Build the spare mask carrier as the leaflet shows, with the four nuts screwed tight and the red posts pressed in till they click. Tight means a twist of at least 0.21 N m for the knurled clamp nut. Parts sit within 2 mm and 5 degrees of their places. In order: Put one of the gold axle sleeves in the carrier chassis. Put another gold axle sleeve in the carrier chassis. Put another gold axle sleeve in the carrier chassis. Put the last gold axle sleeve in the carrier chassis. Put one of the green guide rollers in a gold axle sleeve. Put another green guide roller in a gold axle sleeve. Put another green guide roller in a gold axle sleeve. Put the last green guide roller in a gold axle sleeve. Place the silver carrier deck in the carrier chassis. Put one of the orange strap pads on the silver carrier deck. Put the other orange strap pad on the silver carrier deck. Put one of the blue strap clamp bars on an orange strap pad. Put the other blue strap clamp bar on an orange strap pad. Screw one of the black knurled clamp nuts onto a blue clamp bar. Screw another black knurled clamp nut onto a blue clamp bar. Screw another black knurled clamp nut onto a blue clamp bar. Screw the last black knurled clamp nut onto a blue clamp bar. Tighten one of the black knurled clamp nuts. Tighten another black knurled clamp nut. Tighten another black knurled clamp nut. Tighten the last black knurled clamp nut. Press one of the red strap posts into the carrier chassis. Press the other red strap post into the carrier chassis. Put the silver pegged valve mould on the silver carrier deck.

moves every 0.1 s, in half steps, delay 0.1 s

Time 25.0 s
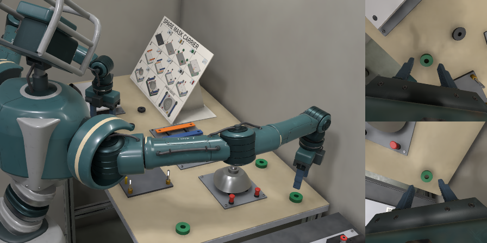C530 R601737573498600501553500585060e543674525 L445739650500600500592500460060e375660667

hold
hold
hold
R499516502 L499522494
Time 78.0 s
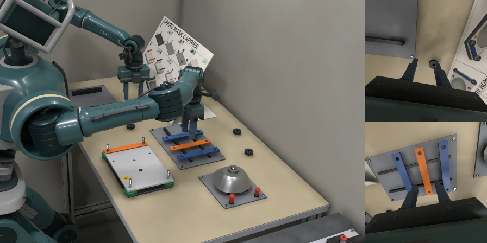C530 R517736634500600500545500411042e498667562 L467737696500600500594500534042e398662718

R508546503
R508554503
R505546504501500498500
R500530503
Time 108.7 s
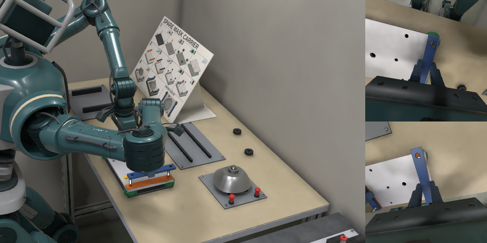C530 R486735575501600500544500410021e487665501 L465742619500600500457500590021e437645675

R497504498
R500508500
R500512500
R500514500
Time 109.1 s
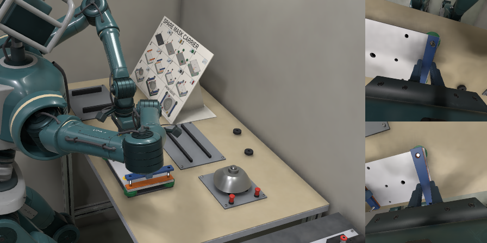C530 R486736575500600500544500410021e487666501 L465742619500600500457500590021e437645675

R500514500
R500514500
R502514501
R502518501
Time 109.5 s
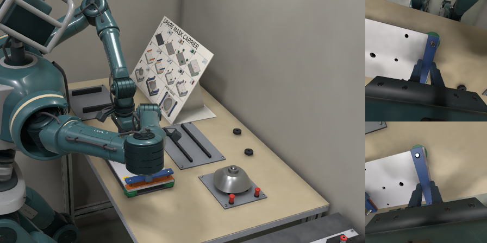C530 R486740575501600500544500410021e488667502 L465742619500600500457500590021e437645675

R500518500
R500516500
R500510500
hold
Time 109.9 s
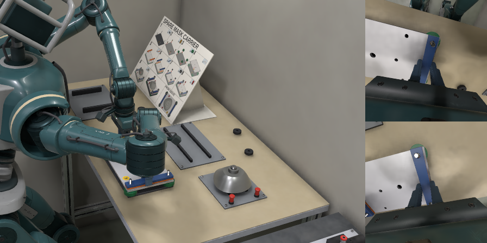C530 R486742575500600500544500410021e488668502 L465742619500600500457500590021e437645675

R501504498
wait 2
R501504498500500500529 L500502500500500500529
R500498500 L500498500
R500480500e496484499 L502478501
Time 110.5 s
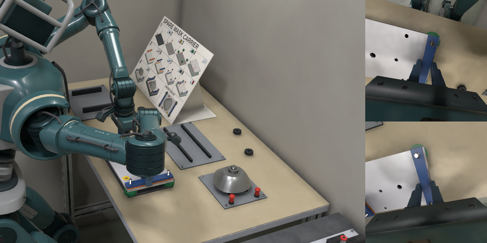C530 R486743575500600500544500410033e488668502 L465742619500600500457500590033e437645675

R503456502 L503456505500498500500
R518438506500498500500 L518450529500484500500
R542434515501496498500 L536458554500466500500
R576456527504492495500 L548482571500444500500
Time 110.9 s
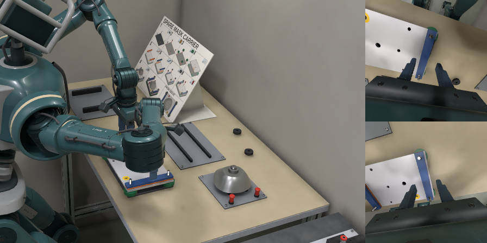C530 R490731577501600501545500411050e487663502 L469732625500600500446500584050e432641680

R603480538505488491500 L552502579500426500500
R616494540506484489500e522492540 L554510583500414500500
R617496542507484488500e522494543 L556510585500410500500
R617494542508482486500e521496542 L556510585500410500500
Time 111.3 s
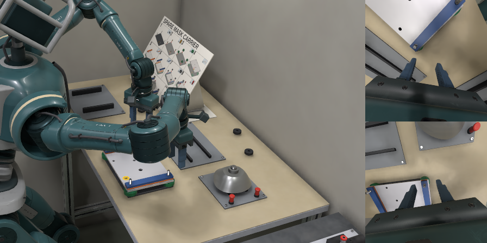C530 R514728585507600505554500416050e491662510 L480734643500600500407500538050e430642685

R619494543510482485500 L552512579500412500500e501528524
R619496543510482485500 L537524557501420498500e506542528
R619496543511482486500 L520534533501432498500e509534515
R619494543511480486500 L509524512501460498500
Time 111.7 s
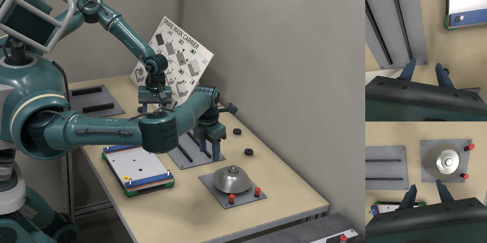C530 R542727596516598515567501426050e496663521 L489739656500600500403500475050e431649690

R616494543511480486500
R615500542511482486500 L500500500500498500500
R606508540513482487500
R576534529511482489500 L500500500
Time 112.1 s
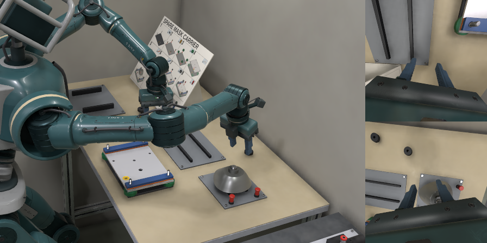C530 R563727604520595525576501434050e500669535 L489739656500600500404500472050e431650690

R543558516510484487500
R519562508509486489500
R508550503509488492500
R502528501507492495500
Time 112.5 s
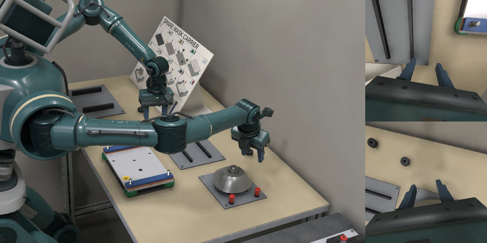C530 R569739607523591533582500443050e501677537 L489739655500600500404500472050e431650690

hold
R500500500
hold
hold
B499497505
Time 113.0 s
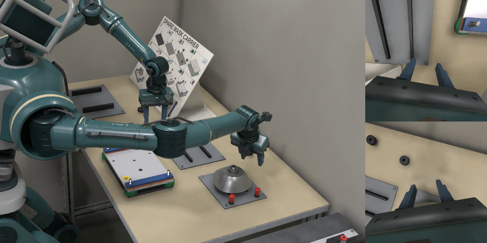C530 R569740607523591535583500444050e501678536 L489739655500600500404500473050e431650690

B499492514
B499485525
B499480534
B499475542
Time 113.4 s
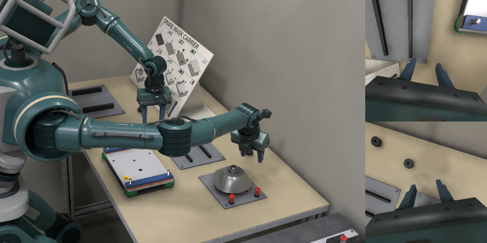C530 R569740614521591536587500450050e507678539 L486739657500600500406500466050e426650687

B499471549
B499468554
B499466557
B500465559
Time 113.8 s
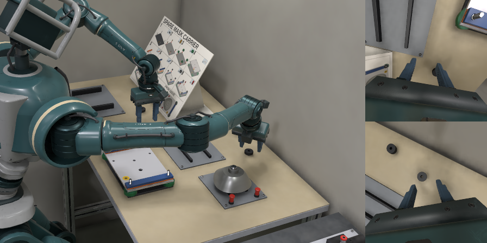C530 R569740632514591539594500467050e519678546 L480739660500600500414500450050e416650680

B500464561
B499465559
B499467555
B499471550
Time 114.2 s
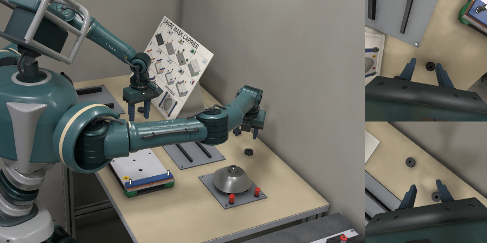C530 R565740650507591541599500483050e532678557 L473739661500600500424500435050e407650670

B499474545
B499479536
B500484527
B500490517
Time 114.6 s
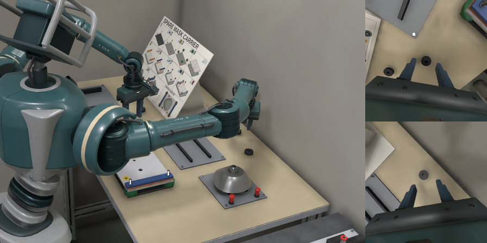C530 R562740659503591542600500493050e539678565 L469739662500600500430500429050e402650663

B500496508
hold
hold
hold
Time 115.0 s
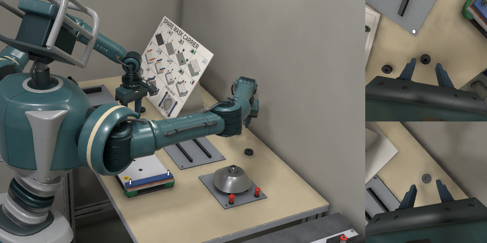C530 R561740661502591542600500494050e539678566 L468739662500600500431500428050e401650662

hold
R498500506
R494500511500498500500
R494500511
hold
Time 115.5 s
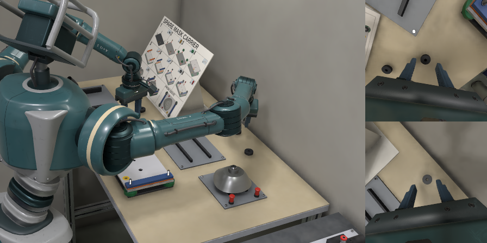C530 R561740662502591542600500495050e538678568 L468739662500600500431500428050e401650662

hold
hold
R504522511 L499520502
R508542522 L496540505
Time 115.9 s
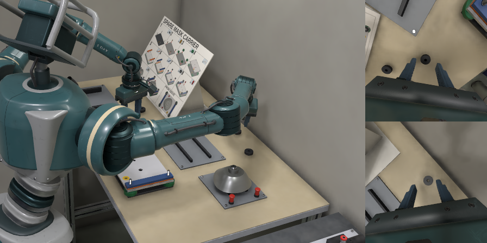C530 R561741663502591542600500495050e538679569 L468741662500600500431500428050e401650662

R506548525 L498546506
R504538521 L500536503e507526508
R503522510 L500520500e501522508
L500506500e498506503
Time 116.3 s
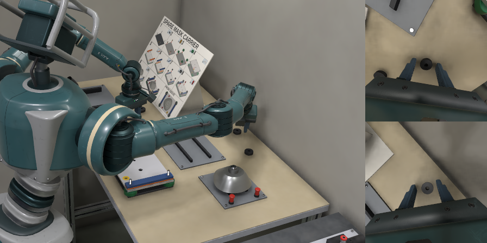C530 R562750667502591542600500495050e534685575 L468749663500600500431500427050e403656664

R500500500
hold
R500500500501500498460 L500500500500500500460
R500500500501500498460 L500500500500500500460
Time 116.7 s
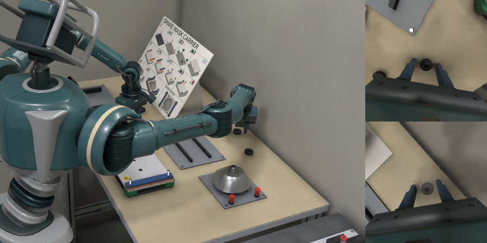C530 R562750667502591542600500495041e534685575 L468749663500600500431500427042e403655664

R500500500500500500460 L500500500500500500460
R500498500500500500463 L500500500500500500462
hold
R502500501
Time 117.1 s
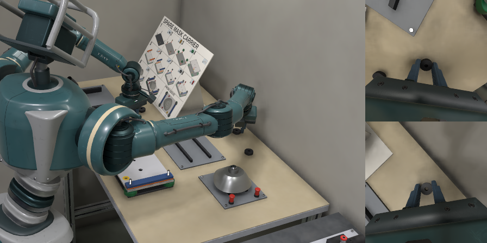C530 R562750667502591542600500495028e534685575 L468749663500600500431500427029e403655664

R500498500 L498496499
R495480493 L498478493
R490460484500496500500 L495458481500504500500
R468458454500478500500 L485452445500524500500
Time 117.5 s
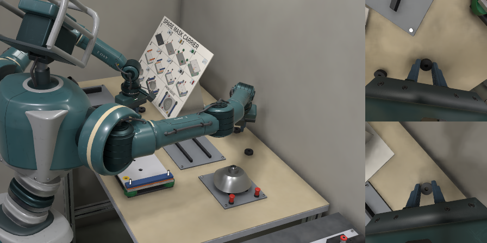C530 R561745666502591542600499496028e536682572 L467744661500600500430500428029e401652663

R444468423499458502500 L472458409500546500500
R432474403499446502500 L466462392500560500500
R425476398499440502500 L465464386499566502500
R422480398499434502500 L466466384499570502500
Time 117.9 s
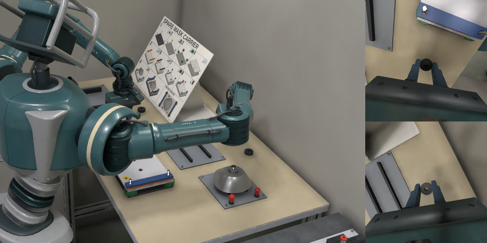C530 R548739647487591540595499532028e545678550 L461735639501600500407501462029e398644660

R424480397499430502500e512490420 L466468384499572502500
R425480395499428502500e507490427 L464468387499570502500
R425480395499428502500 L466472394499568502500
R425480392497426500500 L477492423499564502500
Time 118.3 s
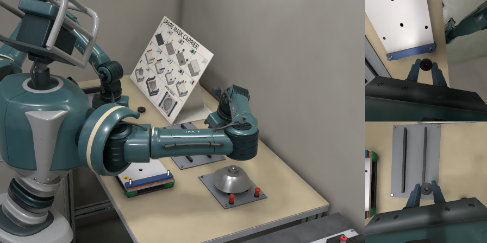C530 R530733621467591527561499579028e546677533 L452728613500600501402500520029e400638656

R427480392497426500500 L488514454499554502500
R427480392499426502500 L495516481497532500500
R429480393499428502500 L499506494498510499500
R431480394499432502500
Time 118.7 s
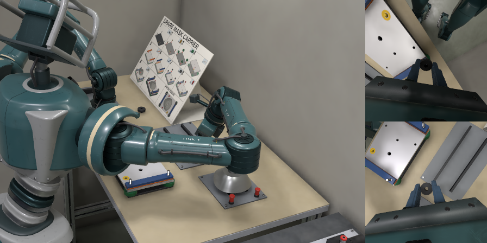C530 R516729601459591509518499598028e546678521 L451730609500600500408500539029e403640656

R439484403497436500500
R456500427497440500500e497496485
R475516457499448502500e501494506
R489516481499470502500e503502510
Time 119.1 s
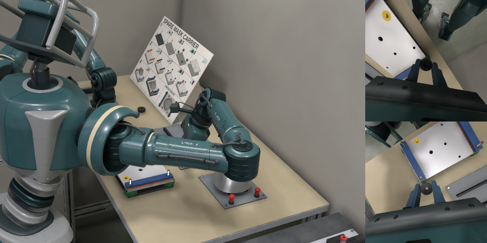C530 R507729585459591490475499597028e545677517 L451730609500600500408500539029e403640656

Re501502506
R500500500500498500500
hold
R500500500
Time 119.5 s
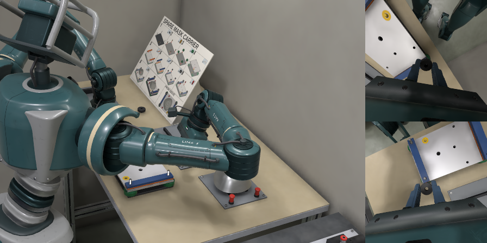C530 R507730584460591488471500596028e545677517 L451730609500600500408500539029e403640656

hold
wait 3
R485504493 L506502515
R469506488 L512506527
R469506488 L510510520
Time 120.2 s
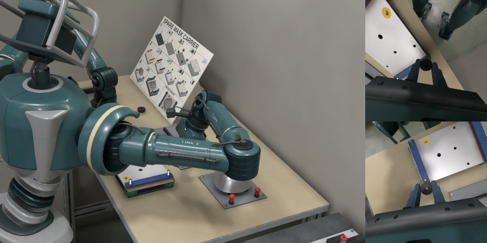C530 R502730583460591488471500596028e545678517 L453731613500600499408500539029e402641657

R477506490 L504512508
R488510493 L500514500
R497514498 L498514499
R500514500 L500514500
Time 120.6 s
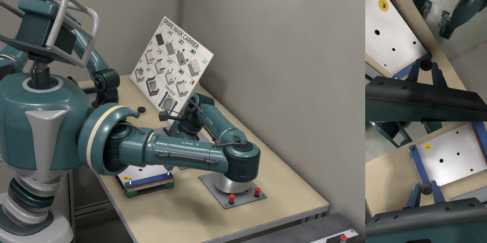C530 R500733582459591488471500596028e545678516 L453734613500600500408500539029e403642657

R500514500 L500514500
R500514500 L500514500
R502514501 L500514500
R500516500 L500512500
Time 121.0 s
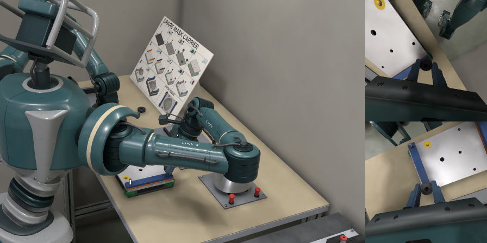C530 R500735582459591488471500596028e545679516 L453737613500600500408500539029e405644658

R500514500 L500510500
R500512500
R502510501
hold
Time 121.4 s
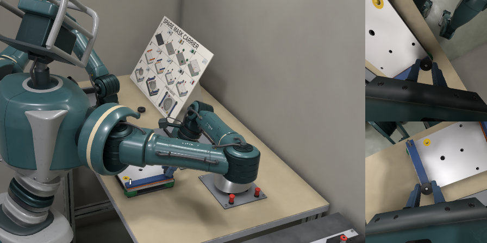C530 R500738582459590488471500596028e545680517 L453738613500600500408501539029e405644658

hold
R500506500498500499523 L500504500502500501522
hold
R500504500 L500502500
hold
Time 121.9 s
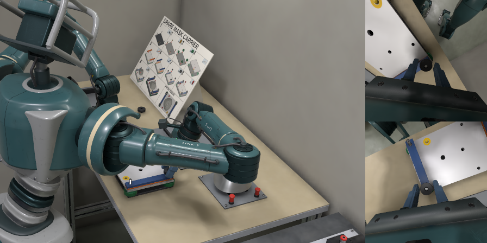C530 R500738582460591487471500596045e545680517 L453738613500600500408500539048e406644657

hold
hold
R502488501 L502488504
R505464504 L504470511
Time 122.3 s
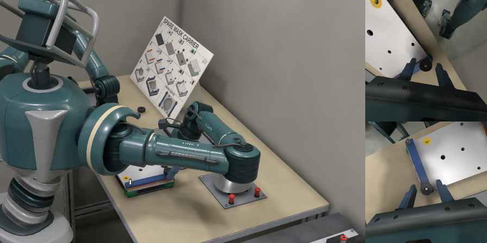C530 R500738582460591487471500596051e545680517 L453738613500600500408500539051e405644657

R526456518501500498500 L510468536498488499500
R559468541502498494500 L519484576500468500500
R586488563503494490500e507484546 L529500605499454502500
R598504572504494485500 L532508614500446500500e478514515
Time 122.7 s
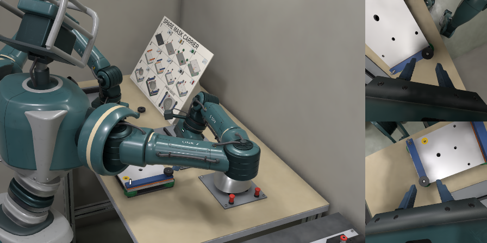C530 R509731588462592488470500595051e546677522 L456733625500600500403500524051e398645661

R603512573506494482500 L531508616500440500500
R603514573506492482500 L531508616500436500500
R604516575506492482500 L532512617502434501500
R606516576508492481500 L532510617503434500500
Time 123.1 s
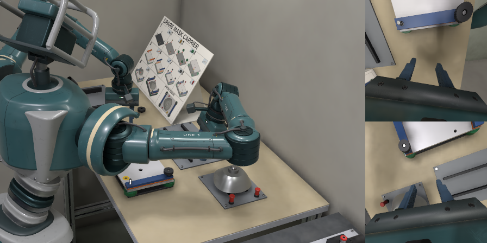C530 R531733604474596490465500594051e546676536 L463735650500600499402499479051e396649664

R607514574509492479500 L532510614503434500500
R606514576509492479500 L532510614501434498500
R604514575508494481500 L534510616501436498500
R601514572508494481500e478498582 L532508612503440500500
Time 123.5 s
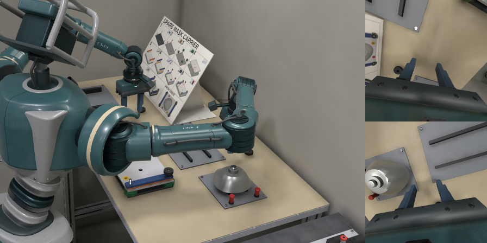C530 R553736621487599494459500591051e544677552 L470737675500600499424499435051e402657665

R587512564508492483500 L528506594503444500500
R565508546508494483500 L521506567500448500500e534546496
R540506527506496487500 L513502541500462500500
R519504512 L505502517503482500500
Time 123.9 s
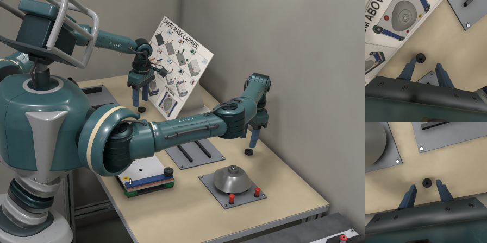C530 R569738632498600499456500590051e540677564 L476739693499600499457498410051e409666664

hold
hold
hold
R500526497501500498500 L500522503
